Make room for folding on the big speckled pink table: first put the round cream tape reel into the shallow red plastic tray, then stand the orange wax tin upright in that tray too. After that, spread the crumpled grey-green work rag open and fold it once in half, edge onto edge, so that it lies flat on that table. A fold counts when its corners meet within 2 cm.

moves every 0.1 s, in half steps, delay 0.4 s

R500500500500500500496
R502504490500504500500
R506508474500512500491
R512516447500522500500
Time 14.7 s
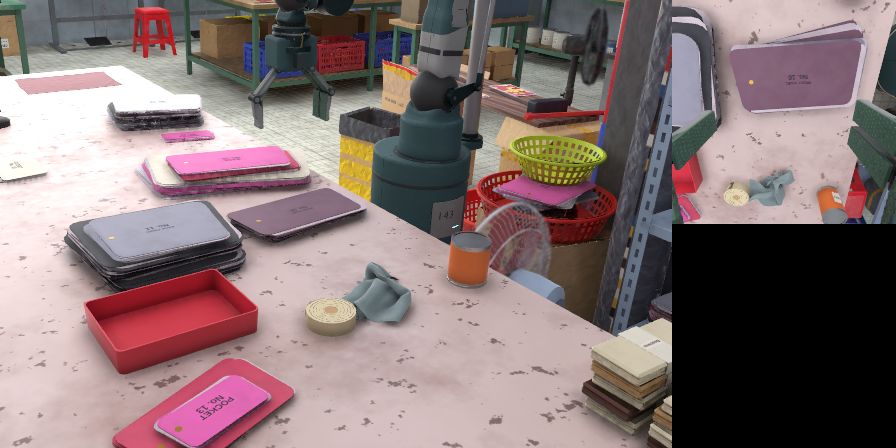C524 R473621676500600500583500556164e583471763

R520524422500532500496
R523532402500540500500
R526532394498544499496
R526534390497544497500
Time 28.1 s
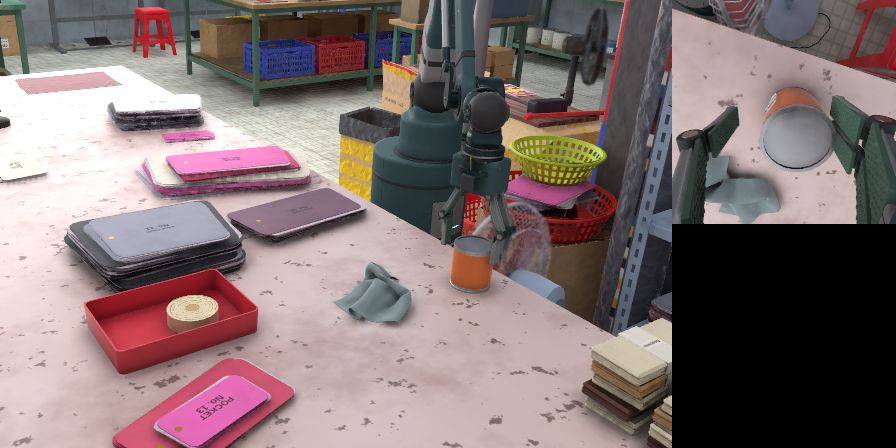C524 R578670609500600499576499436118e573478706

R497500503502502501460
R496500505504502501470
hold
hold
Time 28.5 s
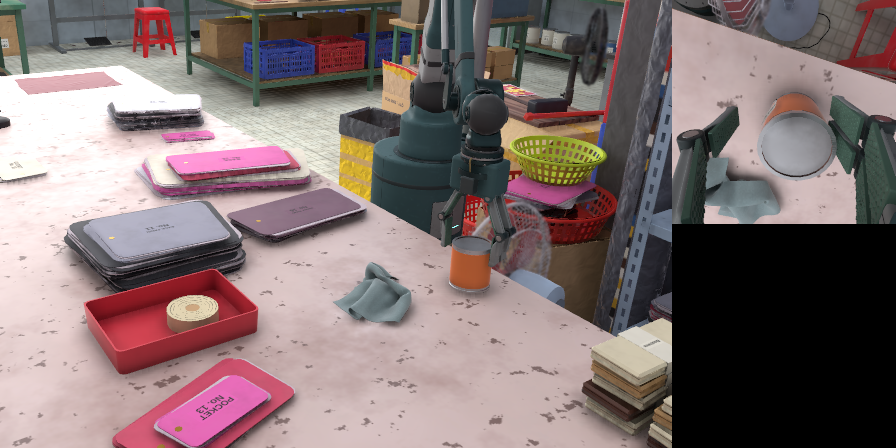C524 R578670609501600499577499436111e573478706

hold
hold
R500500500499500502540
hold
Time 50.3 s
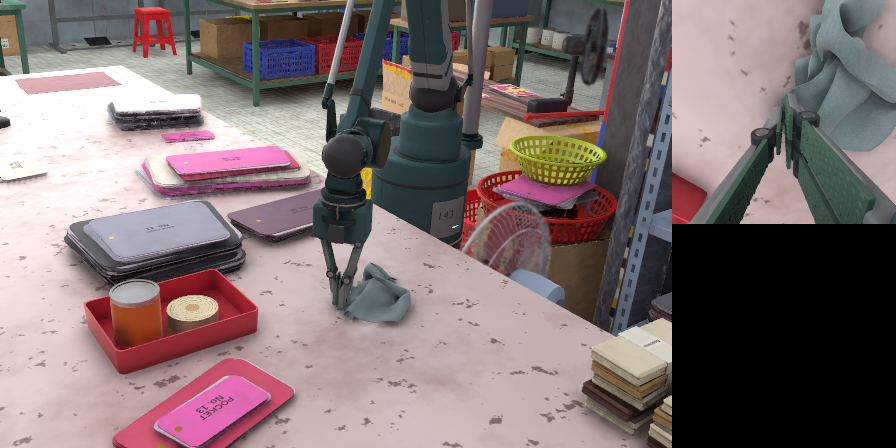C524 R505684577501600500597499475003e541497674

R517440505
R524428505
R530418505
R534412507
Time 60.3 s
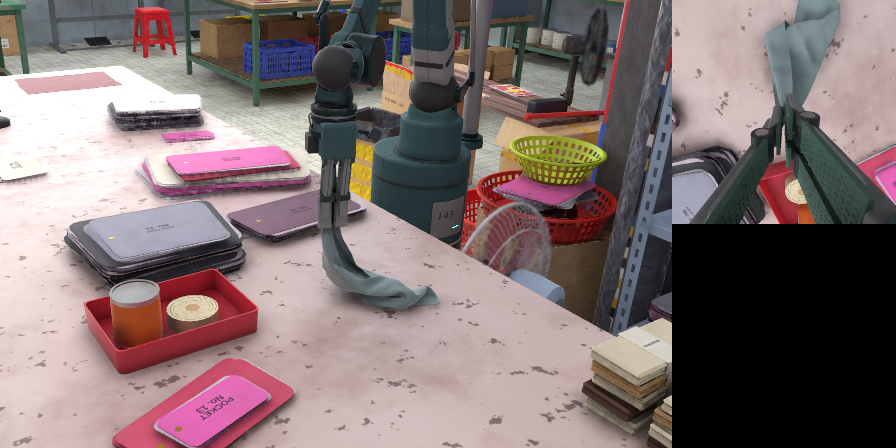C524 R496649586501600500524500403003e546482700

R452568492
R455560493
R459552495
R468542494
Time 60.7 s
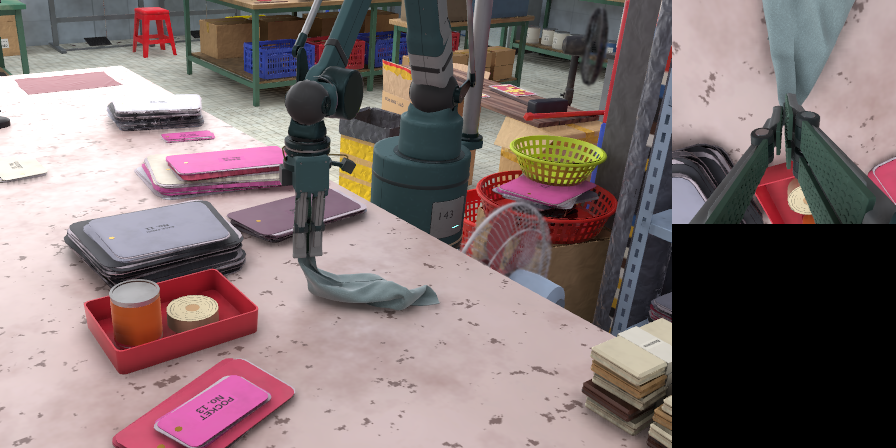C524 R484664585501600500524500403003e537490688

R472534495
R479524498
R488516497499500502521
R496506499
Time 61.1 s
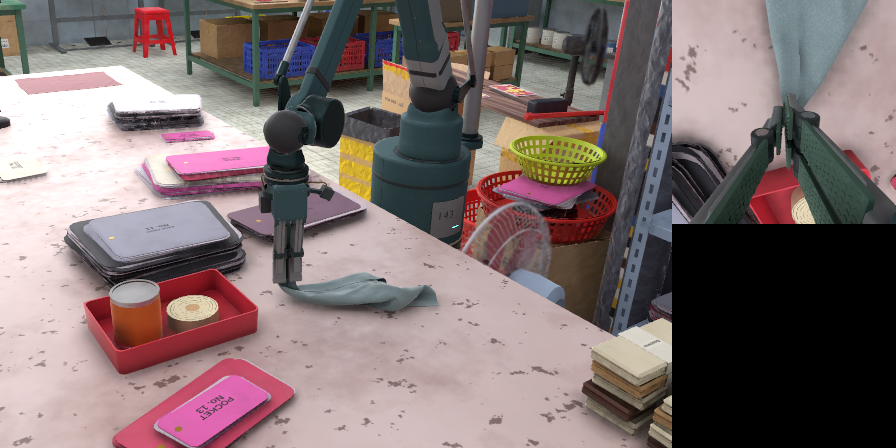C524 R475678583501600500524500403003e529497680

hold
hold
hold
R500500500
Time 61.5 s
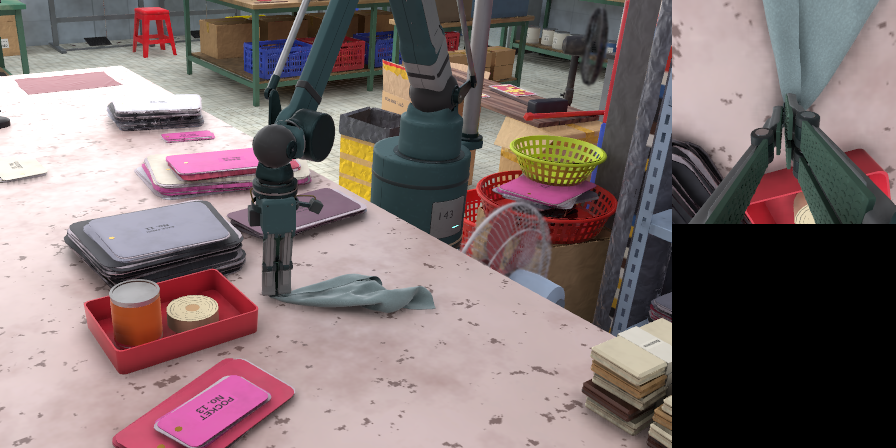C524 R471682583500600500524500403003e526499677

hold
hold
R498490499
R496478499500500500503
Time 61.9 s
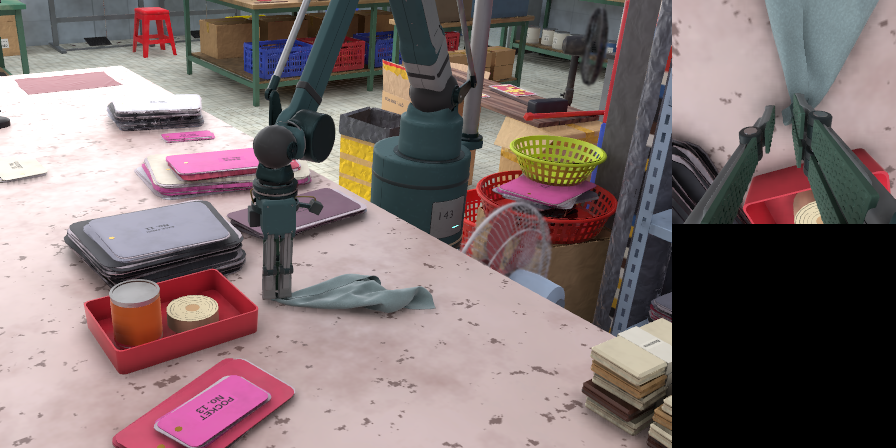C524 R471682583500600500524500403024e526499677

R496460500
R502448501500500500513
R526442504
R554446504500500500515
R578446509
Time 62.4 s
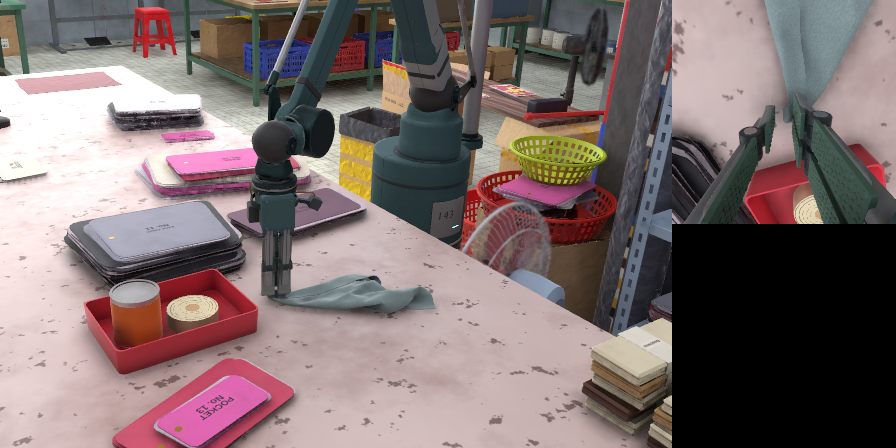C524 R470676583500600500524500403025e528497680

R591450510500500500508
R598452513
R598454513500500500509
R598452513
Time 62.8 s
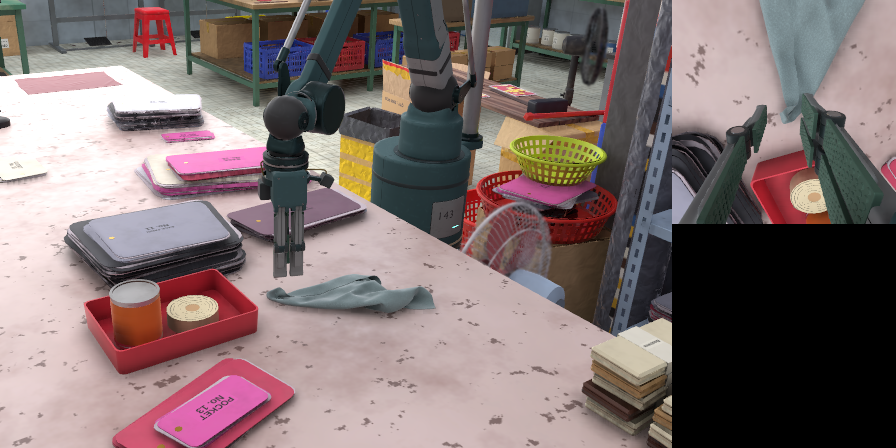C524 R481665584500600500524500403046e536490688

R597452510501500498509
R596452512
R596452512500500496509
R596452512
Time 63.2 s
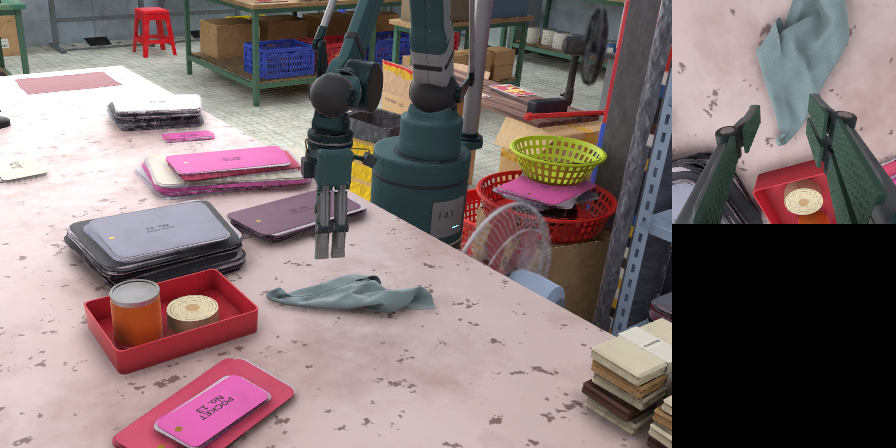C524 R502654586498600500524500403063e549482699

R597452510501500496508
R596452512
R593456510
R574464509
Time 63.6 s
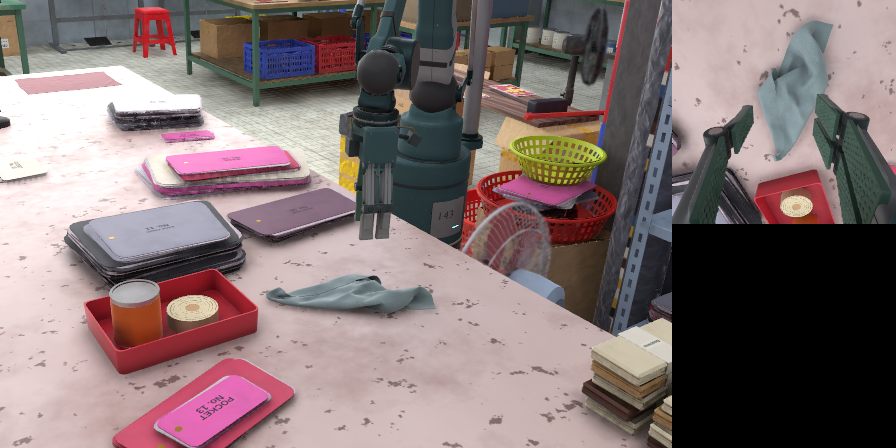C524 R523643588498600500524500403082e559477711

R552476505
R525488501
hold
R498500499
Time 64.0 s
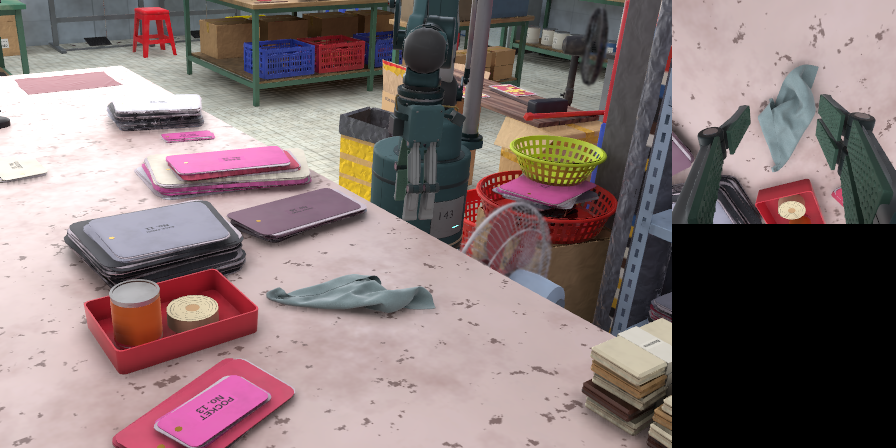C524 R543633591498600500524501403090e566474721

hold
R500500500498498499494
R498504499498490499500
R496508500500478500489
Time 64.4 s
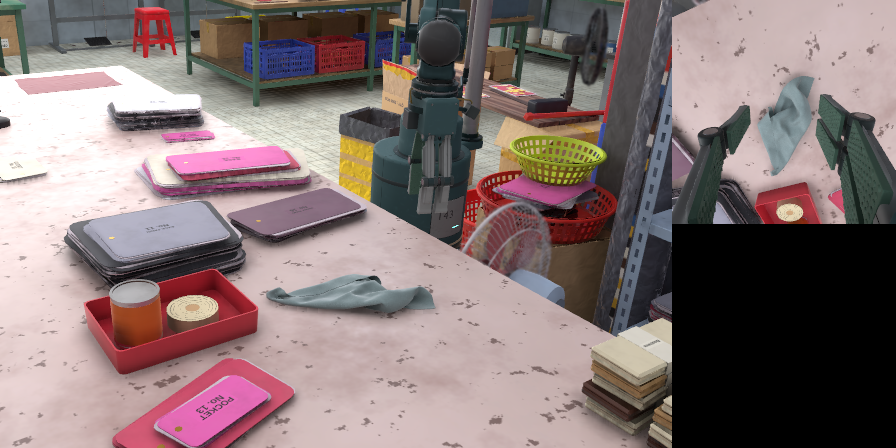C524 R546632591499600501524501403090e566473723

R492512499500458500500
R492516499500442500494
R488520497500432500500
R488520497502428501495
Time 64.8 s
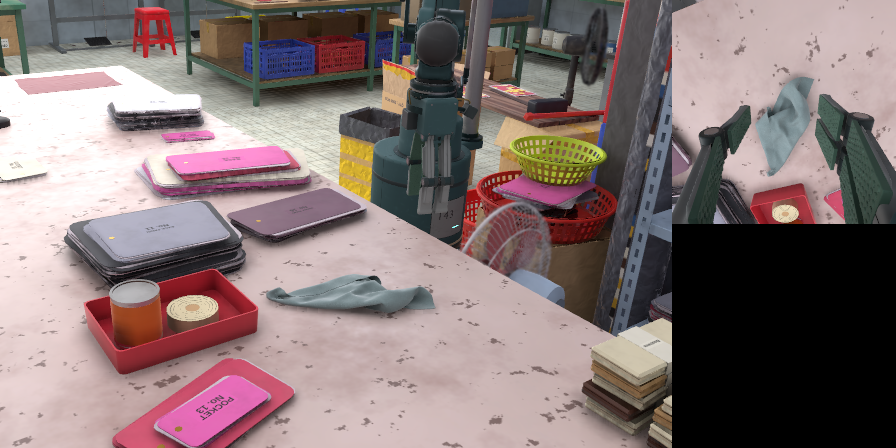C524 R545633591500600500532500405079e566473723

R487520499502428501500
R488520497500428500494
R486520499500428500500
R486520499500428500495
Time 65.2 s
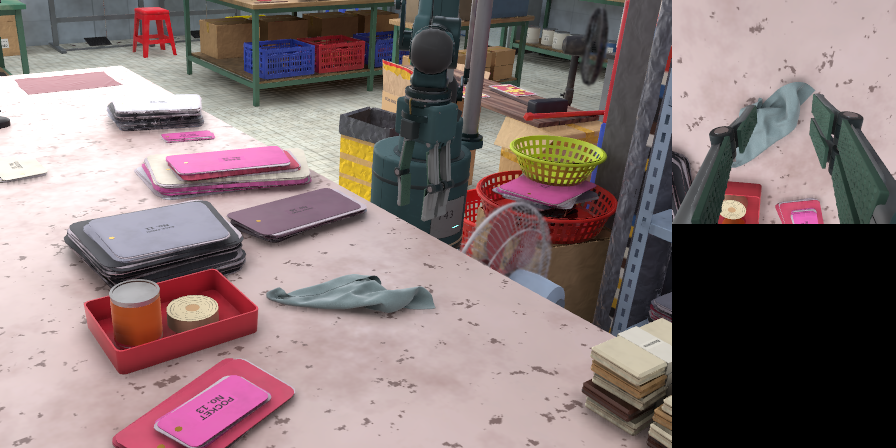C524 R543637591500600500574500433068e565474719

R488520497500428500500
R488520497500430500494
R487520499505430498500
R487520499510428495495
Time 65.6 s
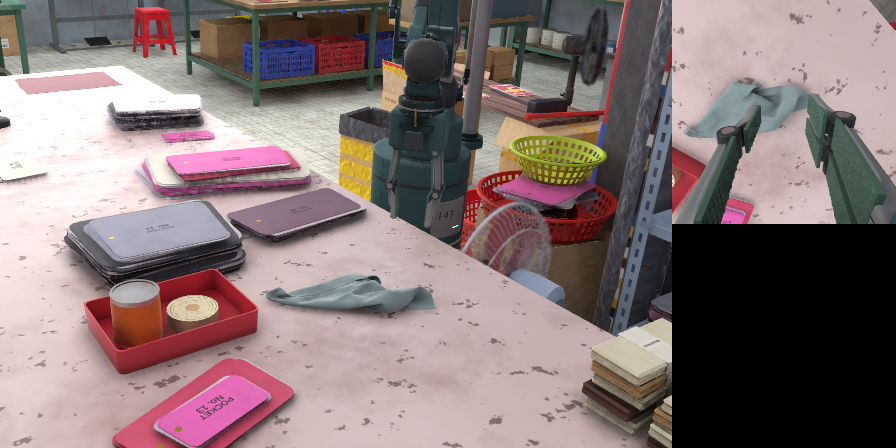C524 R540641590500600500598500482057e564475715

R488520497516430491500
R487520499521430489494
R486520499523430490500
R487520499525430491495
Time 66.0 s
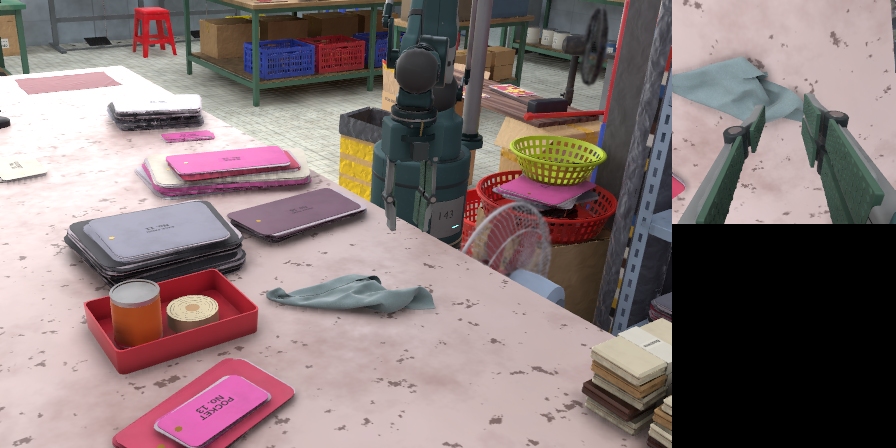C524 R537646590501600504593497537045e562477709

R487520499528430489500
R487520499528430489494
R487520499528430489500
R487520499527430491496
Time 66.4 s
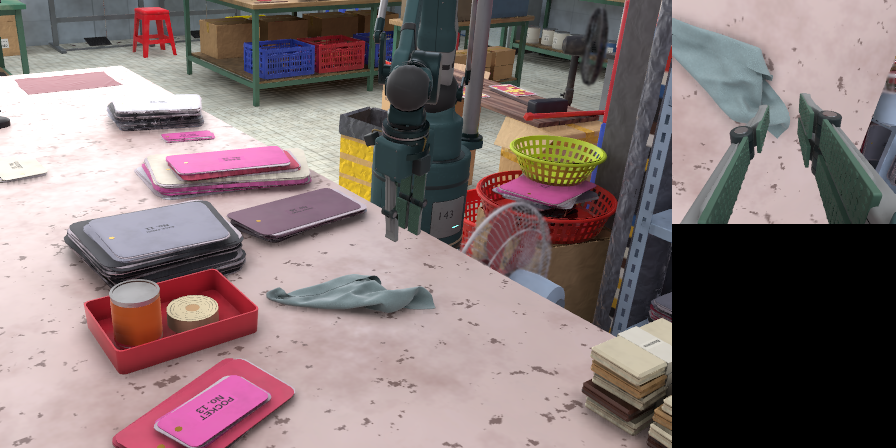C524 R534651590502597524554479581034e559482695

R486522499525430491500
R486522499523434492500
R484528498517446494500
R484536498512460496500
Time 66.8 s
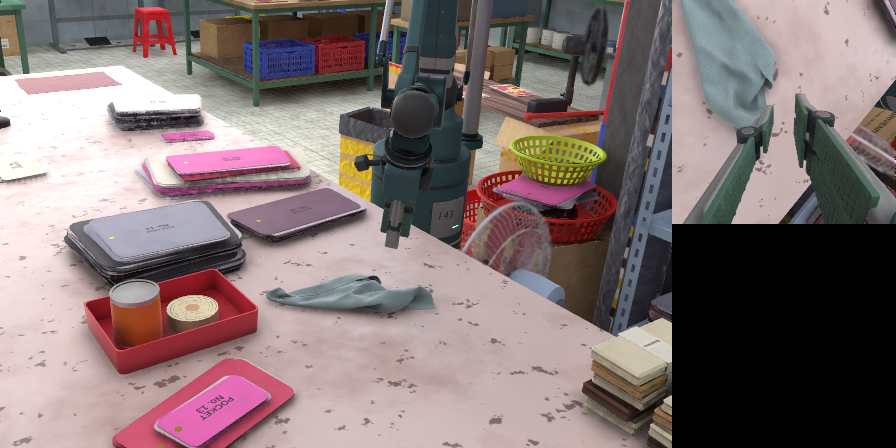C524 R531655590494592539510461592024e558490681

R482544497504476500500
R482548497502490501500
R486538499
R490526498
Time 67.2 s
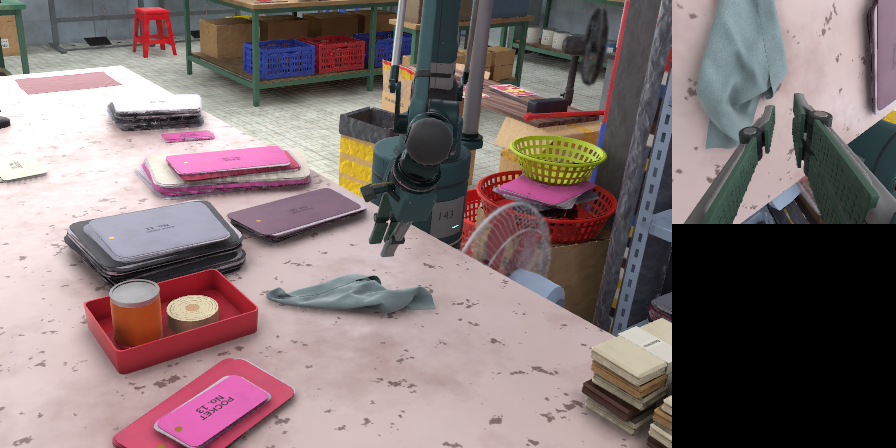C524 R528661590481587546470450581024e559496671

hold
R499504497
hold
hold
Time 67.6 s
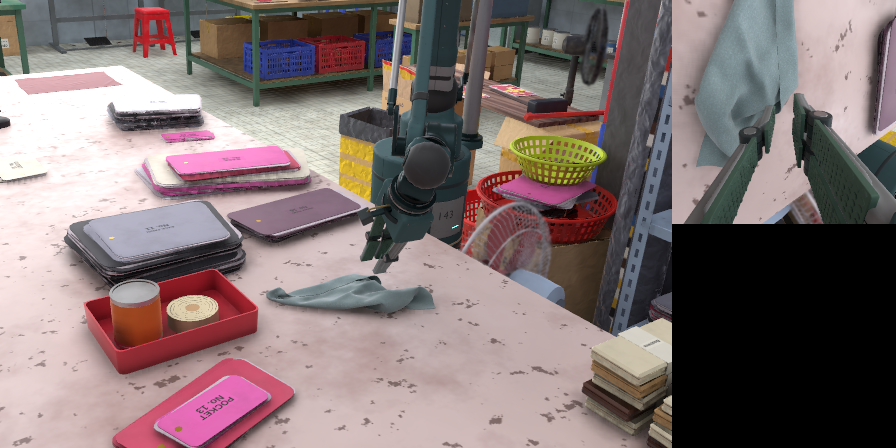C524 R524670589479586546466449579024e557500666

hold
R500506506
R497514512501502498500
R495522517499502497500
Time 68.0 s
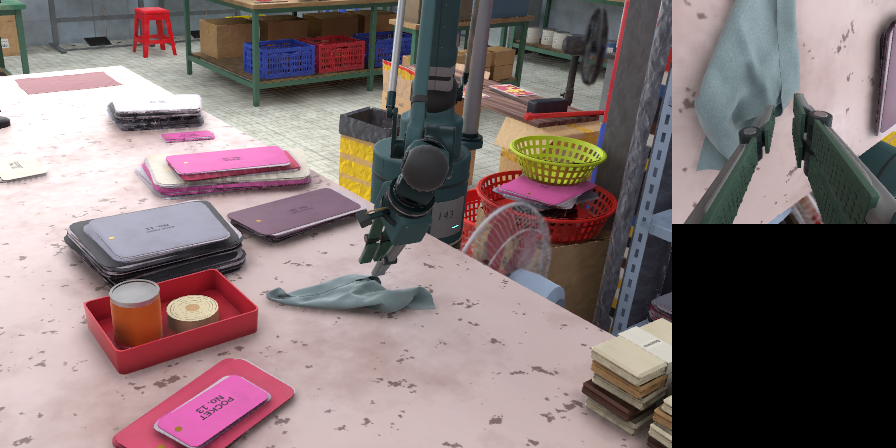C524 R525670589479586546467449579024e557500665

R492528520
R493526519498500499500
R495524513
R496516509
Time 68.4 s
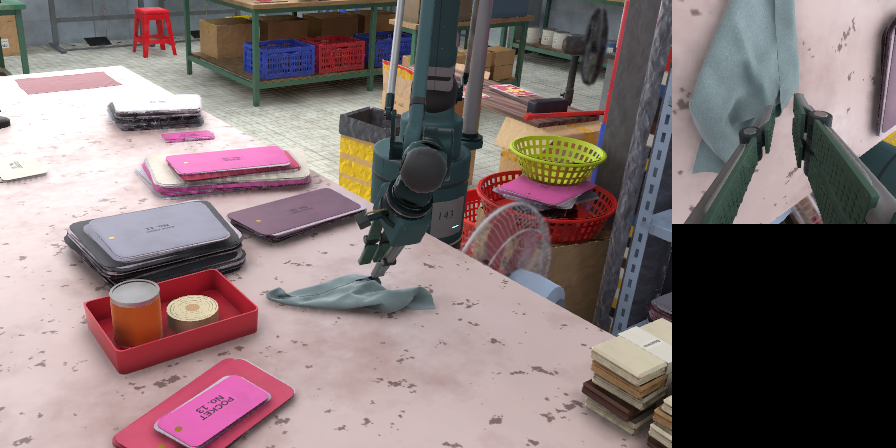C524 R524673591480587546467450580024e557500665

R496510505
hold
hold
R500500500500500500476
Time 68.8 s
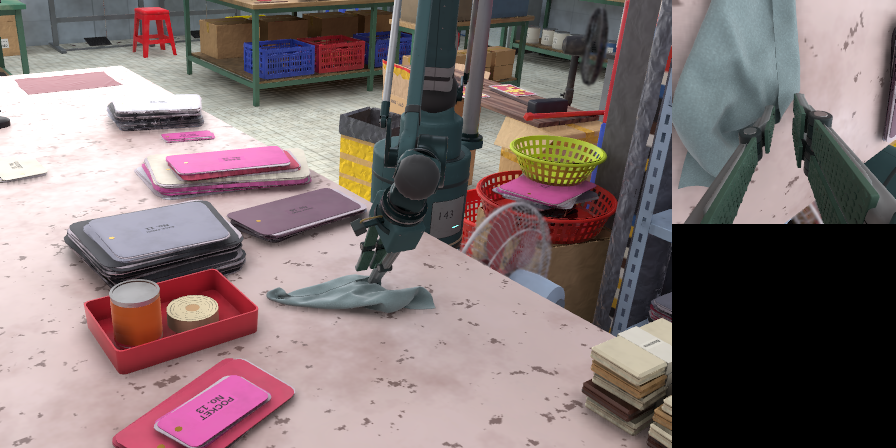C524 R523679595481587545466451580024e555502664

hold
hold
hold
hold
hold
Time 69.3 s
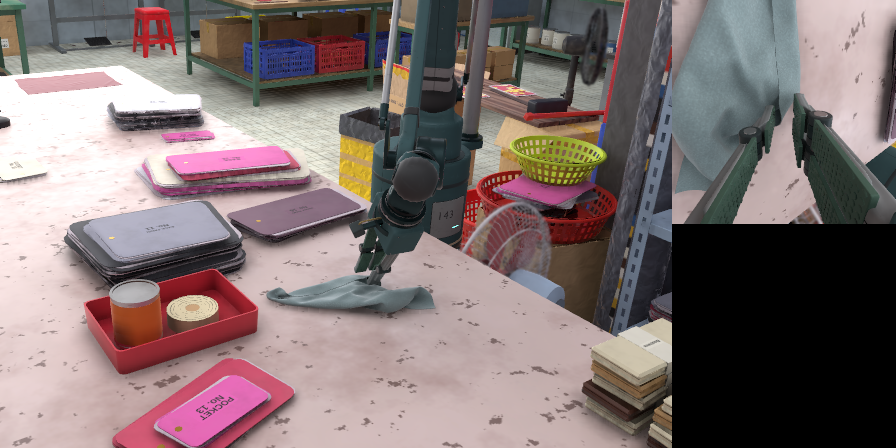C524 R523679595481587545466451580023e555502663

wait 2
R500500500498500499500
R499494497496502499500
R498484493494504498500
R497470486489508496500
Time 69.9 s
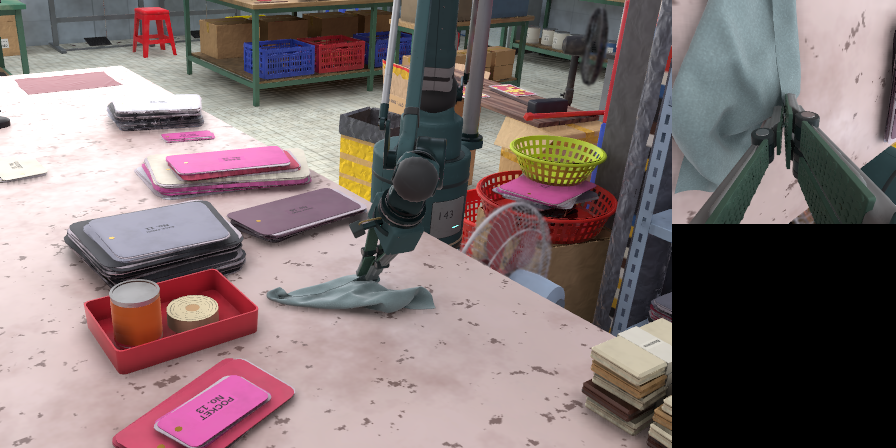C524 R523679595481587545466451580002e555502663

R495460479485514494500
R492454471484520496500
R487452463484526496500
R483450455484532496500
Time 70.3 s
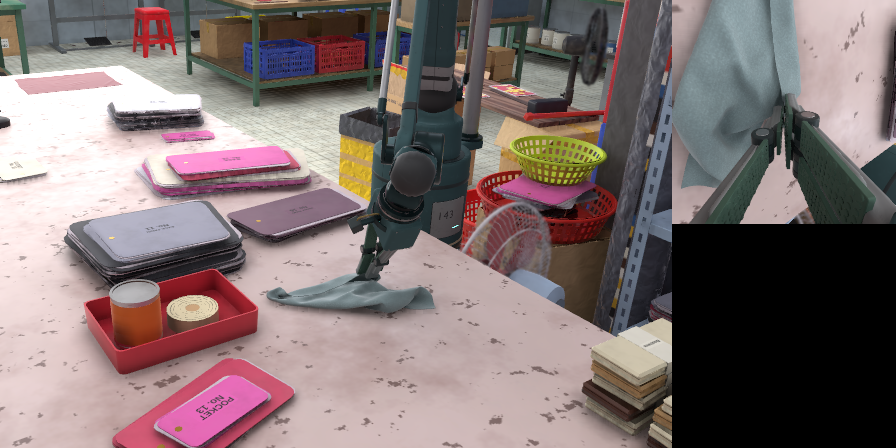C524 R522675593484589542468455584002e555499667

R483450450486536497500
R480454447489538496500
R477462444488540493500
R476468441488540491500
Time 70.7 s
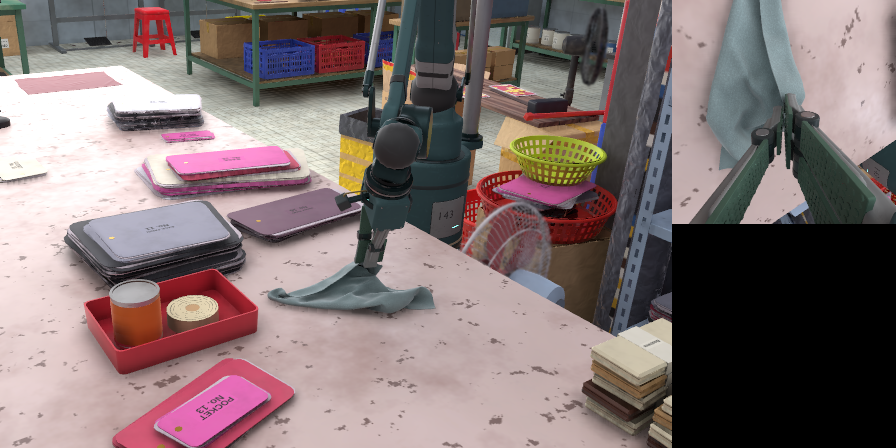C524 R520664585494594534484465592002e552494675

R475472443489538489500
R477480455492532493500
R486488471493522495500
R495494485494510498500
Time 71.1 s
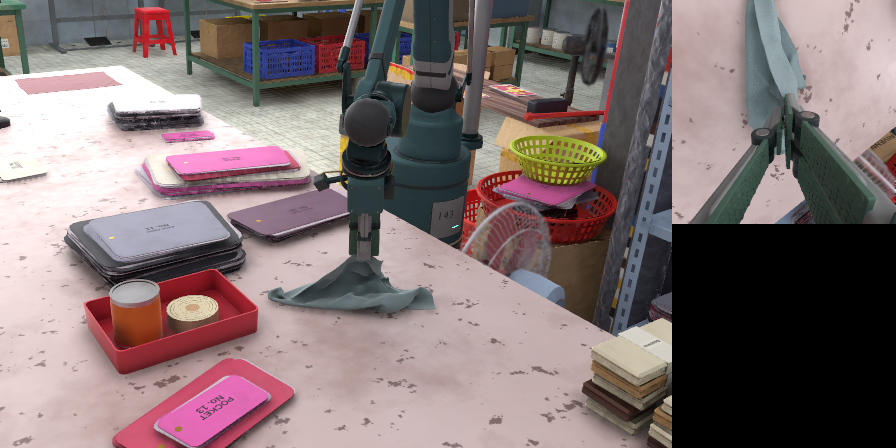C524 R515655573507596527511472595002e547494676

hold
R500500500
hold
hold
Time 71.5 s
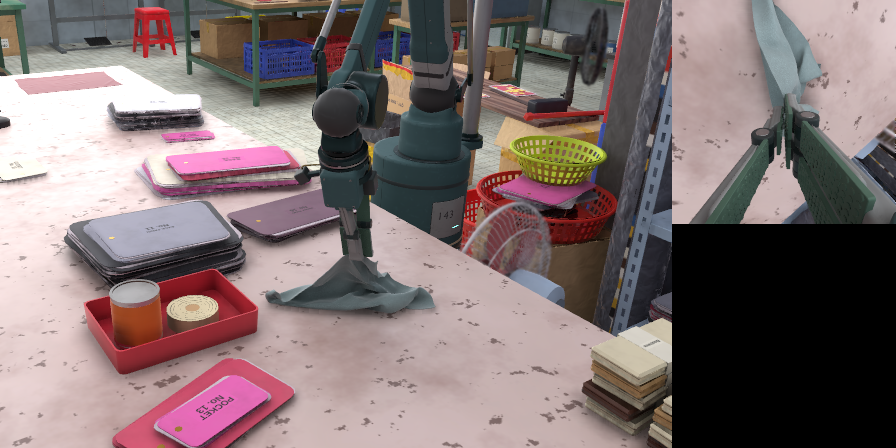C524 R511652566516596521526475593002e543496675

hold
hold
R497506490501506498500
R494510476501512496500
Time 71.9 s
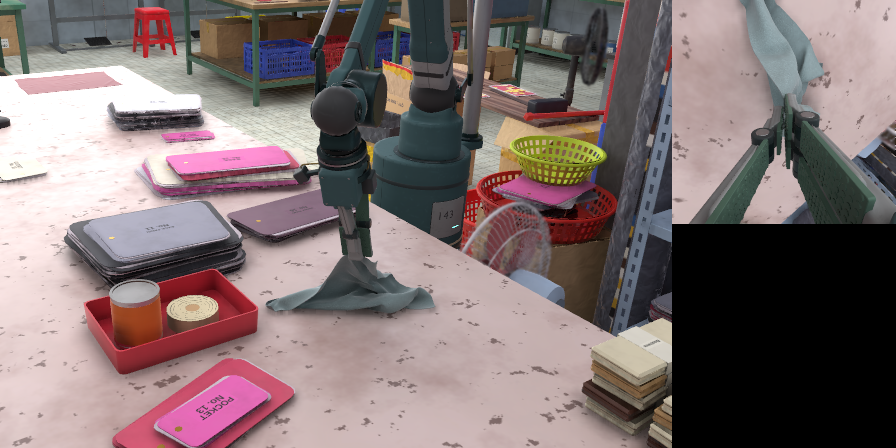C524 R511652566516596521526475593002e544495676

R489518457501520492500
R487522446500526489500
R483528440499530487500
R483530440499530487500
